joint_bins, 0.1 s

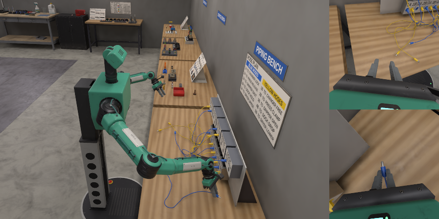R joints 70 50 -92 80 54 -63 79, 708 -428 69, 35 -25 -90, -60 -80 -1, 13. L joints -45 50 55 120 86 -71 -30, 382 554 217, 56 -27 -79, -44 -90 0, 33. Torso joints 734. Base. Camera 388 -1402 1184, 1 87 -50, 100 1 3

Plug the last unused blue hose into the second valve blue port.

127 140 128 149 125 128 134 0 128 128 128 128 128 128 128 76 128 128 128 128
